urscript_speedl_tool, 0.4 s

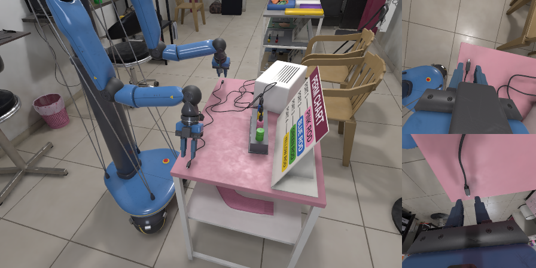R -81 640 657, -11 91 -41, 96 -1 -27, 28. L 95 638 1324, 11 90 41, 96 0 -27, 28. Base. Camera 1478, -3 64 77, 100 5 0

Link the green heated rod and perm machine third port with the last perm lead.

speedl(in_tool([0.025, -0.003, 0.049, 0.02, 0.01, -0.01]), a=5) # right
rq_move(179) # right
speedl(in_tool([-0.027, -0.001, 0.053, -0.01, 0.00, 0.00]), a=5) # left
rq_move(179) # left
set_base([0.000, 0.000, 0.000])
